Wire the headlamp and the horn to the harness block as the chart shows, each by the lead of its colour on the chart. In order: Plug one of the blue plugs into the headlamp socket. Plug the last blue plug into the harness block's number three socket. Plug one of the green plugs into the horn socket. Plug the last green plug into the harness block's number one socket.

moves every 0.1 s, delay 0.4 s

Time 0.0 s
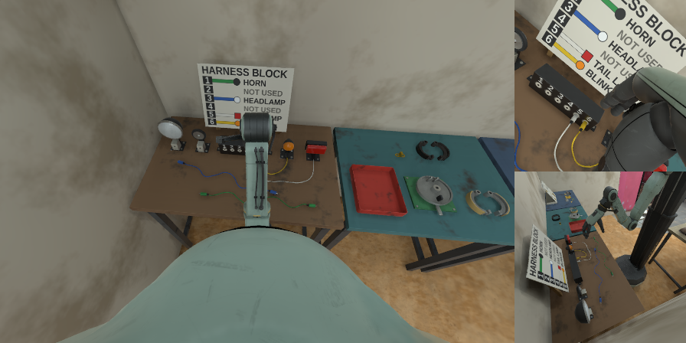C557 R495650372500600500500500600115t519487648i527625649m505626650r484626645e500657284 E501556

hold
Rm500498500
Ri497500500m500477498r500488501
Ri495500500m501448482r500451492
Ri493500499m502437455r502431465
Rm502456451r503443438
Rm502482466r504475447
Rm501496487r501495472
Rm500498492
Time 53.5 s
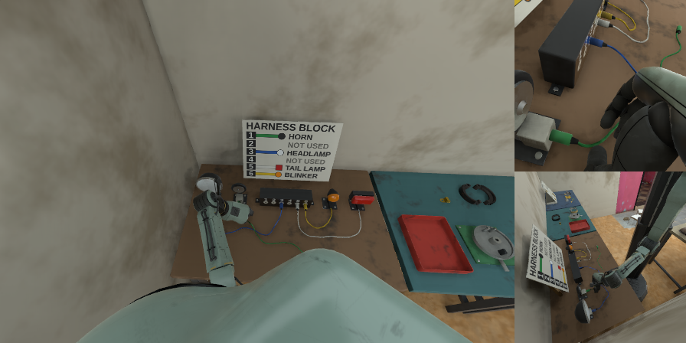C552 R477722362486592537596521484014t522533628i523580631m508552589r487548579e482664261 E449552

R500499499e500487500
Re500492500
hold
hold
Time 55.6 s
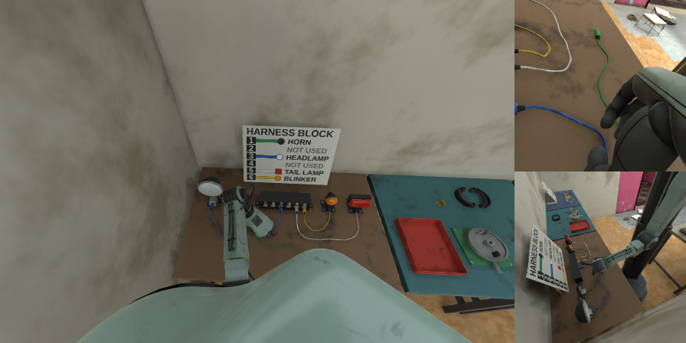C552 R511728346510597523567511426014t522533628i523580631m508552589r487548579e489662268 E449552

R540502481497515501500
R542503479497514501500
R544504478497513501500
R547505477497513501500
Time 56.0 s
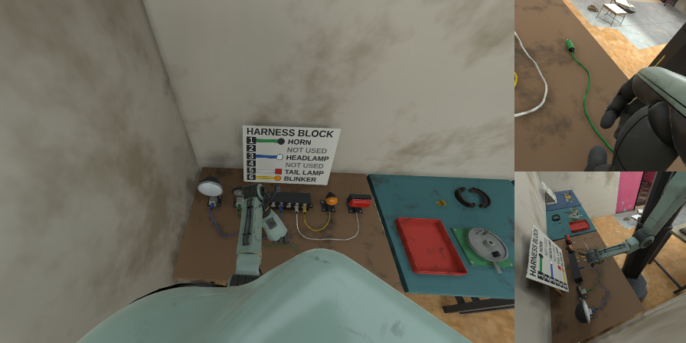C552 R527728339513598515546508411014t522533628i523580631m508552589r487548579e495661271 E449552

R548506477497513501500
R546507478497513501500
R542507481497512501500
R536506483498510501500
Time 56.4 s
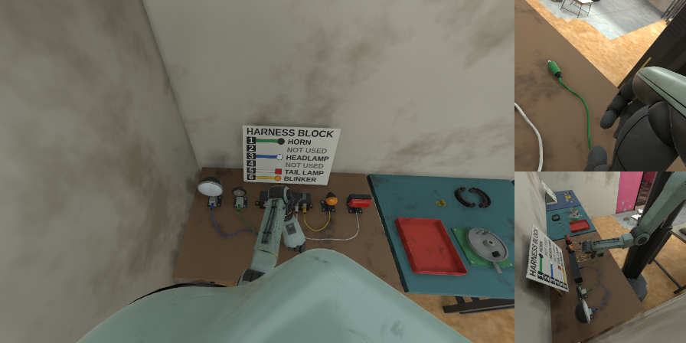C552 R547730329513599508526505403014t522533628i523580631m508552589r487548579e503660273 E449552

R525504488499507501500
R515502493499504500500
R507501497
hold
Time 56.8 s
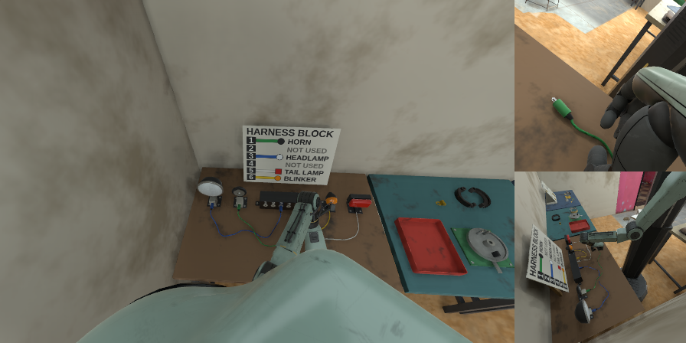C552 R566733320511599502507501400014t522533628i523580631m508552589r487548579e514656277 E449552

hold
hold
hold
R502503499500504500500
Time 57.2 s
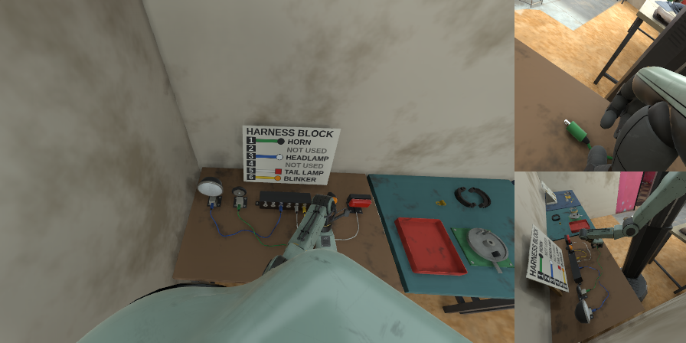C552 R572734317510600500501500400014t522533628i523580631m508552589r487548579e517655278 E449552

R504507497500508500500
R506512496500512500500
R507515496500514500500
R506515496500512500500
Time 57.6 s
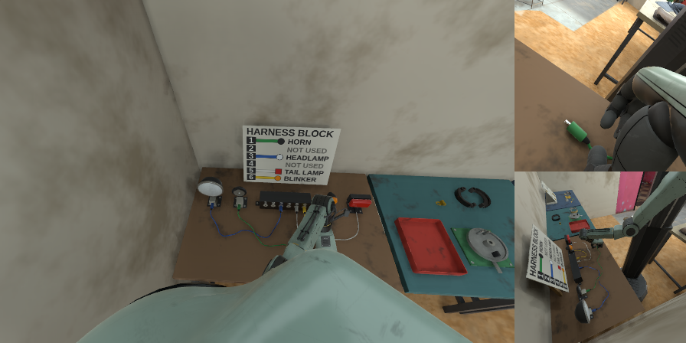C552 R572734317510599500501500400014t522533628i523580631m508552589r487548579e518654279 E449552

R505514498501509500500
R503511499501506500500
R502506499500503500500
R501503500
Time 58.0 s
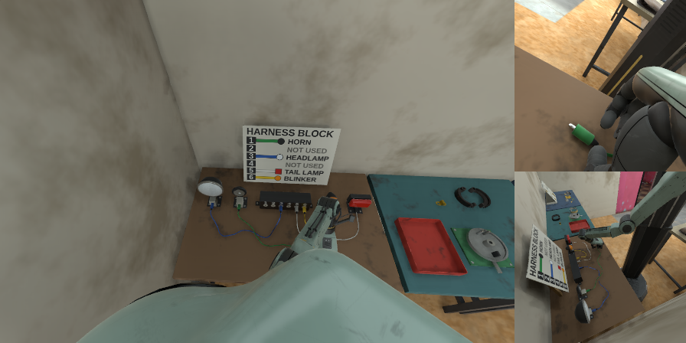C552 R575740315510599498482499402014t522533628i523580631m508552589r487548579e525648285 E449552

hold
hold
hold
R500500500t500503500i500497500
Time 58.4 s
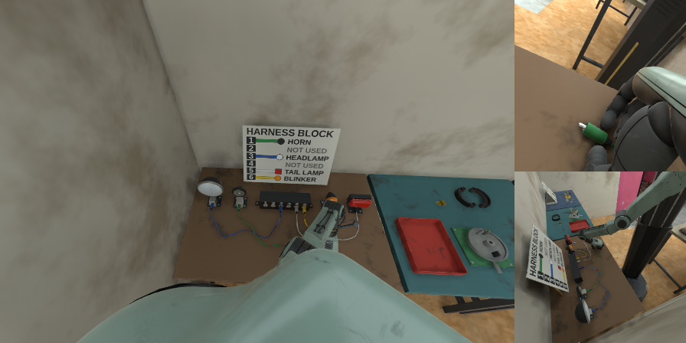C552 R576744315510599497475500403014t522533628i523580630m508552589r487548579e530644288 E449552

Rt500505500i500495500
hold
R501499501i500495500
Ri500495500
R500500500t500501500i500495500
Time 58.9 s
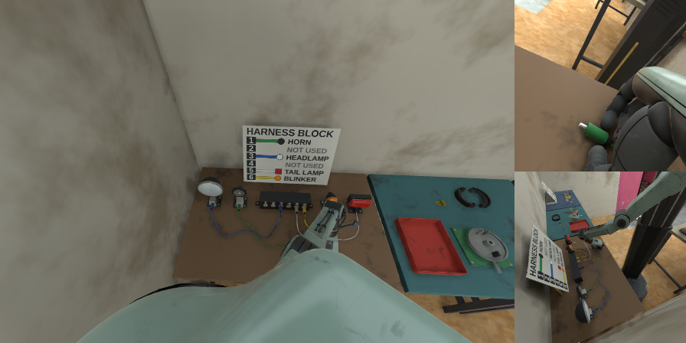C552 R576744315510599497475500403012t522534628i523578630m508552589r487548579e529644288 E449552

Rt500502500i500495500
Rt500503500i500495500
Rt500499500i500499500
Rt501504498i501495497m500500499r500500499
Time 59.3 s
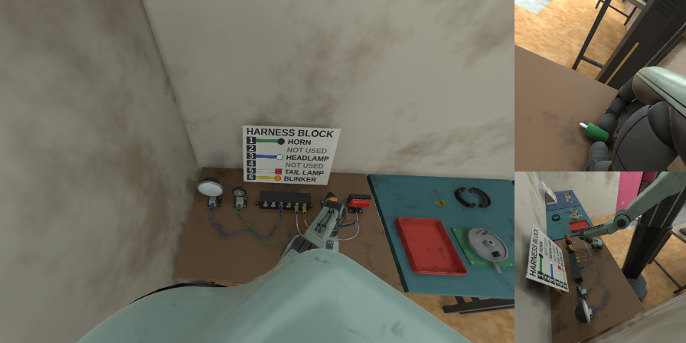C552 R577744315510599497475500403006t522538628i524573631m508552589r487548579e530644288 E449552

Rt501511495i502490494m500500496r500500496
Rt502515493i503487492
R500499500m500500496r500500496
R500497500t502515493i502487493m500500496r500500497
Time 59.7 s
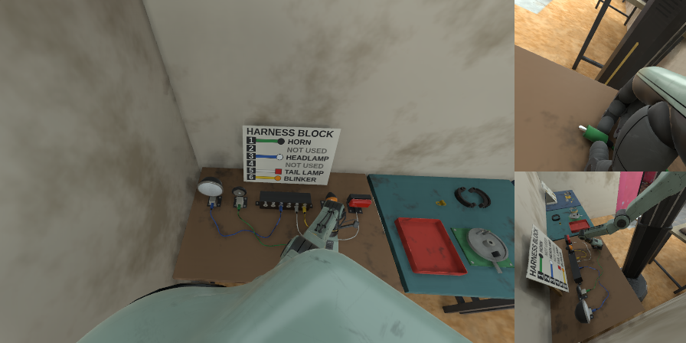C552 R576744315510599497475500403003t522538629i524569631m508552589r487548579e530644288 E449552

R500496500500498500500m500500496r500500497
R499494500500496500500m500500496r500501497
R499492499500494500500m500500496r500501497
R500490499500492500500
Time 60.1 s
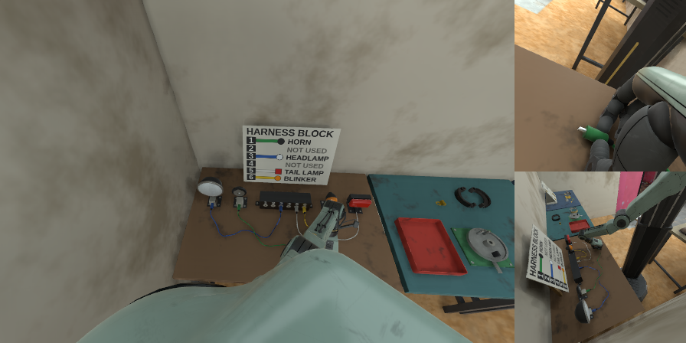C552 R576744315510599497475500403000t522541628i526567629m508552584r487548575e529645288 E449552

R500490499500492500500m500501497r500501497
R500491499500492500500
R501493500500494500500
R500495500499496500500t503514493m500501499r500502499
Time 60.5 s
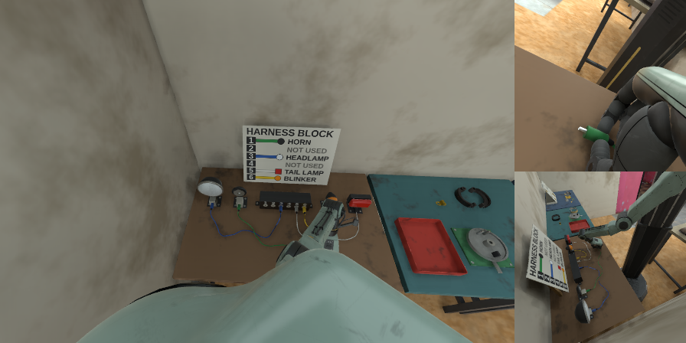C552 R576741315510599498482500402000t521541628i525567630m508552579r487549571e525649283 E449552

hold
hold
R500500500
hold
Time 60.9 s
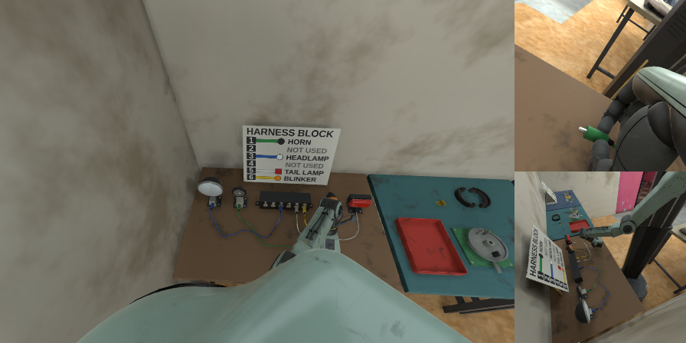C552 R577737315510600499492500400001t521541628i525567630m508553576r487550568e522652280 E449552

R499499500500499499500
R495499503501497499500
R488498507501493499500
R480497512500488498500
R474495516500485497500
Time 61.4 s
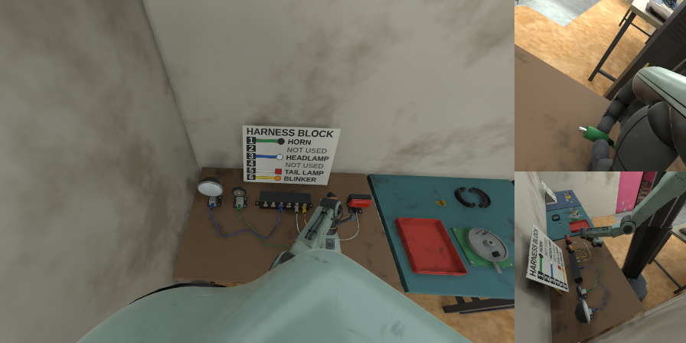C552 R576737315510599499493500400001t522541628i525567630m508554576r487552568e521652280 E449552

R470495518501483497500
R469496518502482497500
R470496518502482497500
R471495518502482497500
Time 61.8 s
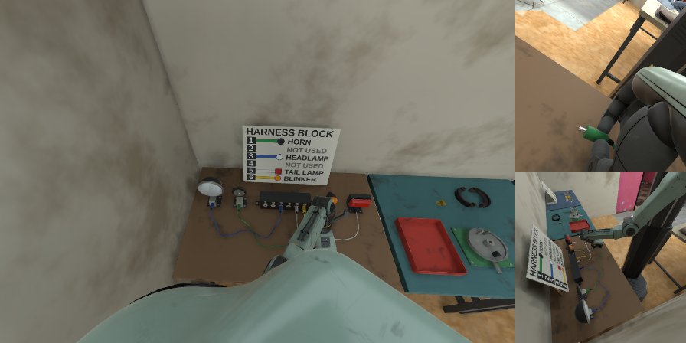C552 R570735319513599501507500400001t522541628i525567630m508554576r487552568e513656277 E449552

R472495518502482497500
R472496518503483497500
R472497518503483498500
R472499518503482498500
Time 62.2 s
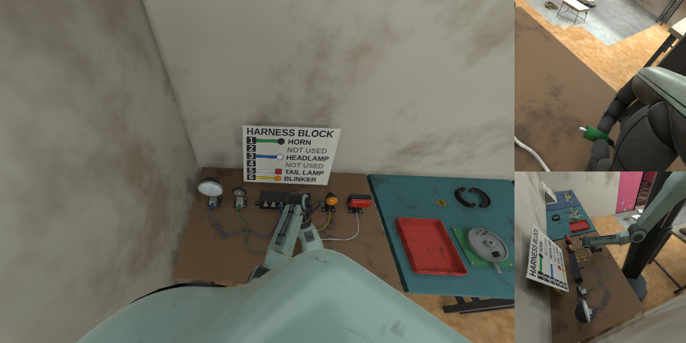C552 R558733326516599507531501405001t522541628i525567630m508554576r487552568e505660272 E449552

R472501517503482498500
R472502516503482498500
R471503517503482499500
R471504518504482499500
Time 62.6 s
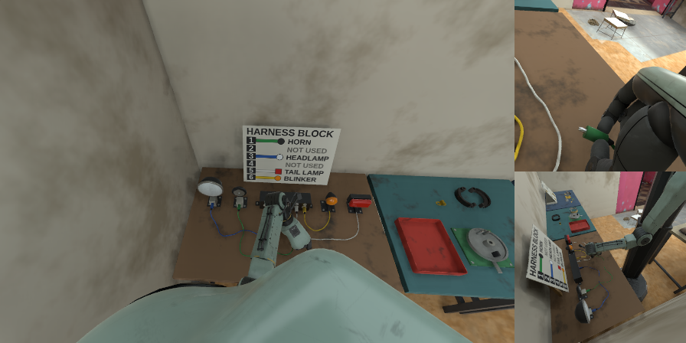C552 R544731336517597516558503419001t522541628i525567630m508554576r487552568e496663265 E449552

R472505519504483499500
R472505519504483500500
R472505518504482500500
R472504517504482500500
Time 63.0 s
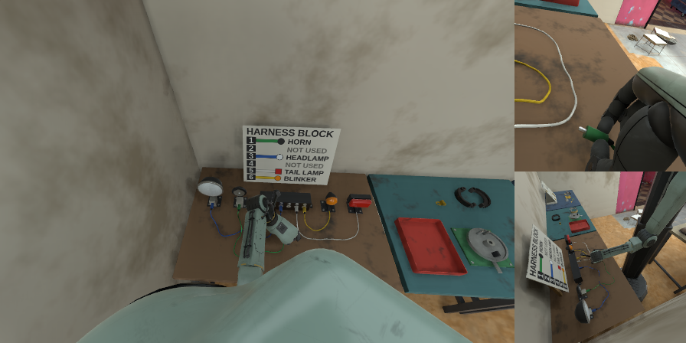C552 R531732344515596524579504438001t522541628i525567630m508554576r487552568e492664260 E449552

R474504518504483500500t504515493i502487494
R479505520503484500500
R486506522503487500500
R492506522502490501500
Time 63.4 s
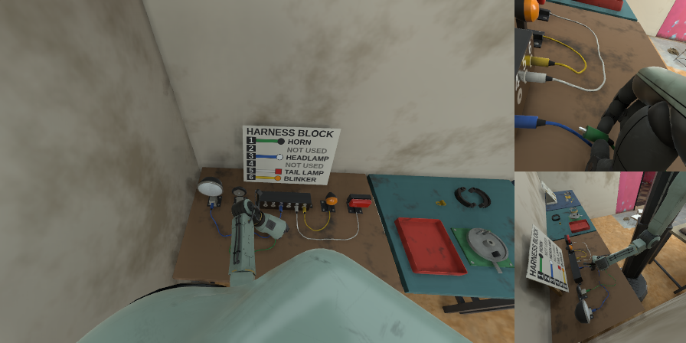C552 R518735352508594532592505462001t522541628i525567630m508554576r487552568e489665257 E449552

R498505517502494501500
R501503510501497500500
R501501504
R500500501
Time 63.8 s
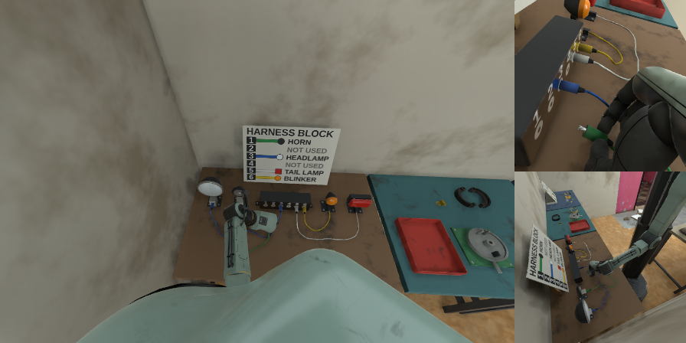C552 R510737361501593537598506483001t523541628i524568631m508554576r487552568e488665259 E449552

hold
hold
R500498502495499501500
R500496504490499502500
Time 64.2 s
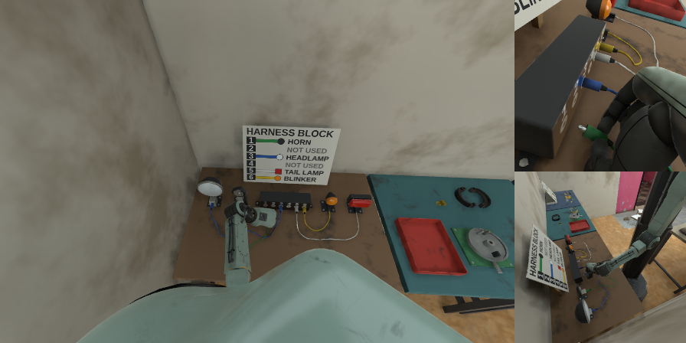C552 R509738365499593538599506487001t523541628i524568631m508554576r487552568e488664261 E449552

R500495505488499502500
R500496505487498502500
R500495505487498502500
R500495504488499502500
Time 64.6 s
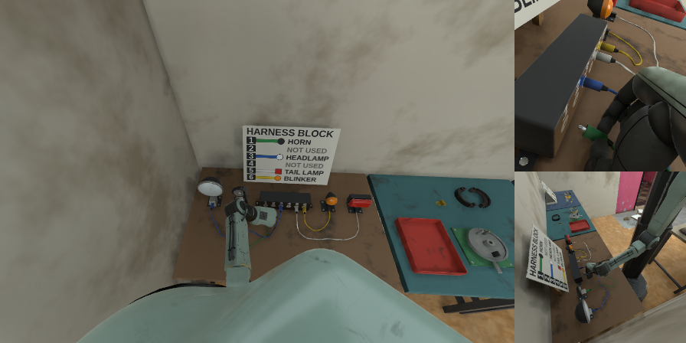C552 R509737366497595531599507488001t523541628i524568631m508554576r487552568e488663265 E449552

R500497504493500501500
R500498505497500500500
R500499506
R500500506t502514494i503486492
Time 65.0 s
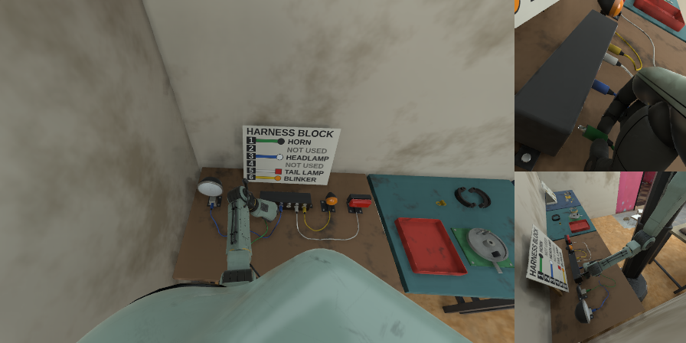C552 R509736367495599515599507489001t523541628i524568631m508554576r487552568e488660273 E449552

R501500507501498500500
R501499508501497500500
R500498510500500500500
R499498511500503500500
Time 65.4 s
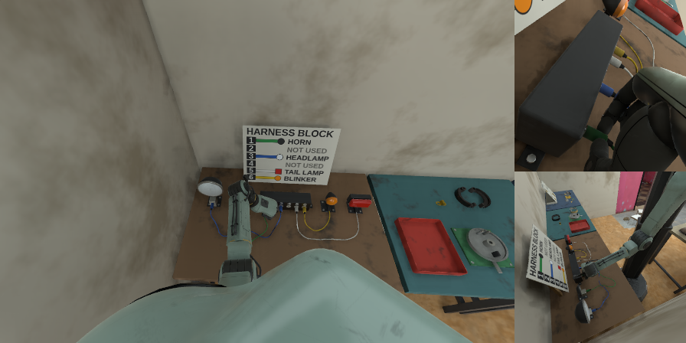C552 R509735369494599510599507488001t523541628i525568631m508554576r487552568e488658280 E449552

R499499511500504500500
R499499510500503500500
R499499508
hold
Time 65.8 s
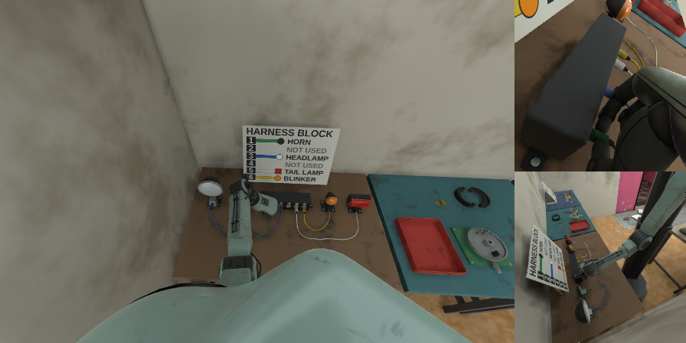C552 R509735372494599510599507489000t520542628i527568631m508554576r487552568e488657282 E449552

Rt506513493i500486491
hold
Rt505510495i497488492
R498498507t501504499i494495497
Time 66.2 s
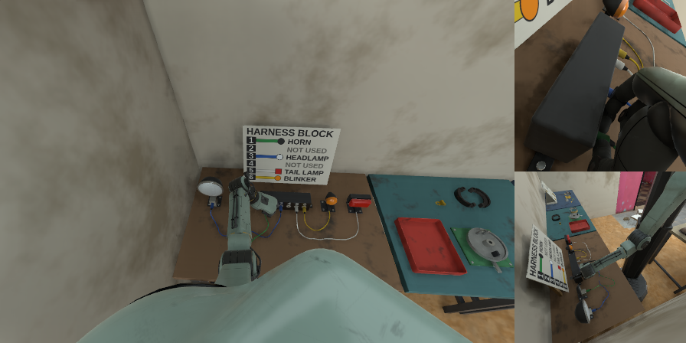C552 R509735373495599510599507485000t520542628i527568631m508554576r487552568e487655285 E449552

R499498503t499500500i498500500
R500500499t499500500i502500500
Rt500499500i501501500
R500498497
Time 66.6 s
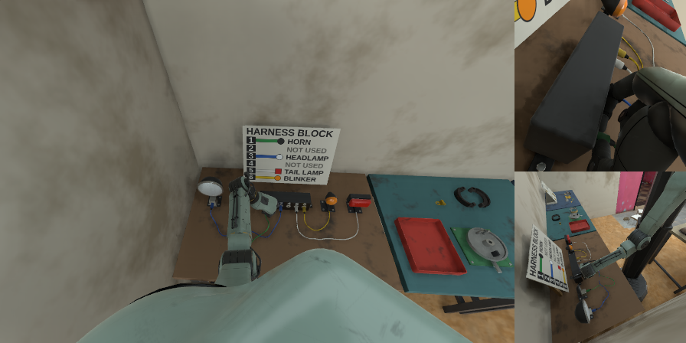C552 R509735373494599510599507484000t520542628i527568630m508554576r487552568e487655285 E449552

R500495493501500500500t500497500i500503500
R500493487504501499500t501493500i499509499m500499504r500498503
R499491482508501498500t502491501i498510500m500499507r500499506
R499490478513501498500t502495501i498507500m500500507r500499506
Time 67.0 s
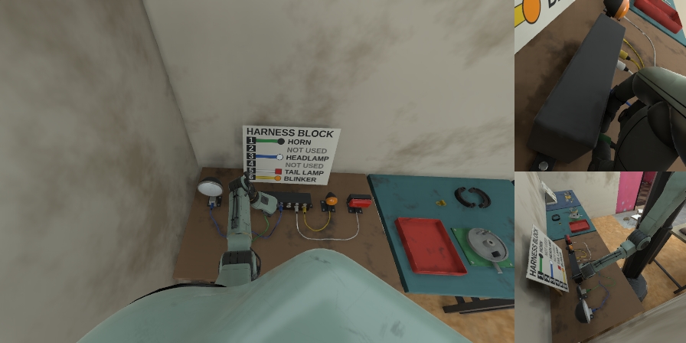C552 R509735372494599510599507485002t520540628i528569631m508554576r487552568e487655284 E449552

R499490478515501498500t501499500i497503500m500500507r500499507
R499493483512501498500m500499506r500499505
R499496489508501498500i498500500m500499505r500498504
R499499496505500499500r500499503
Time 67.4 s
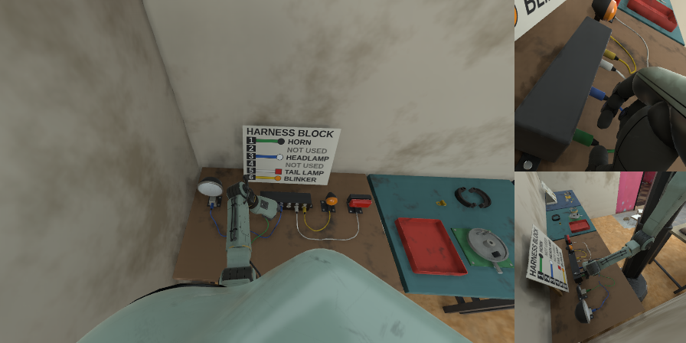C552 R509731365496598522599507485015t521532629i526579631m508553582r487550573e488662268 E449552

Ri499500500
hold
hold
R500494496t501498500i500502500
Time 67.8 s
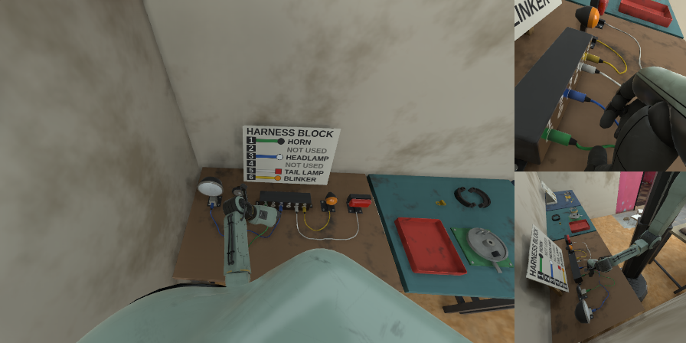C552 R509728361499594535599507485014t522533628i523580631m508552589r487548579e489665257 E449552

R501487491t501495500i500505499
R503477484t500492501i499508500
R504469479t499491502i498509501
R504469478i499506502
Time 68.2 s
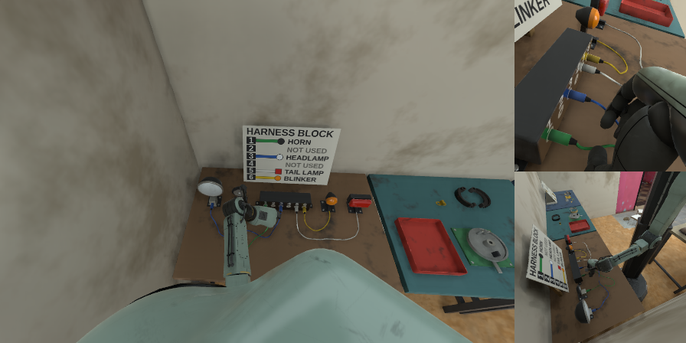C552 R509727360499594535599507485015t522532628i523580631m508552589r487548580e489665256 E449552

R504474482
R503481488
R501489493
R500495497
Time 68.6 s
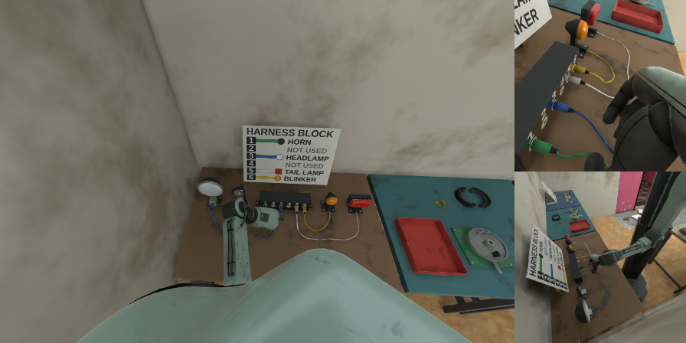C552 R511715352499593535599507485029t522523630i522590632m508552589r487548580e490666247 E449552

hold
hold
hold
hold
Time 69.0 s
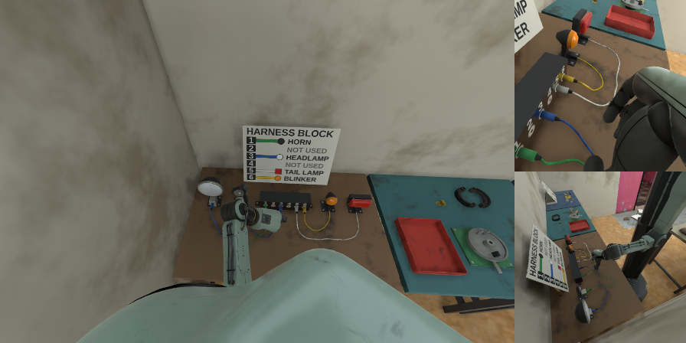C552 R511710348499594535599507485030t521522630i522591632m508552589r487548580e490667244 E449552

hold
hold
hold
hold
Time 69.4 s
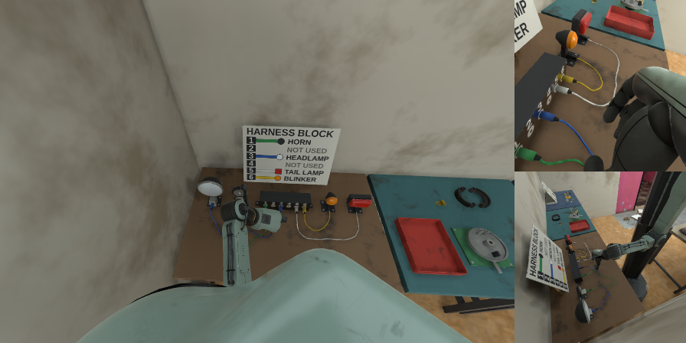C552 R511710348499594535599507485030t521522630i522591632m508552589r487548580e490667244 E449552

hold
hold
hold
hold
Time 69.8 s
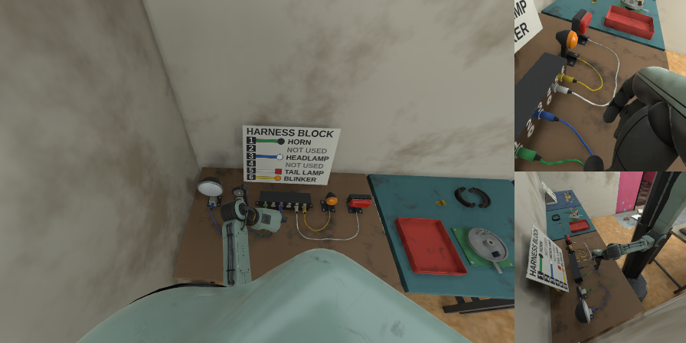C552 R511710348499594535599507485030t521522630i522591632m508552589r487548580e490667244 E449552

done
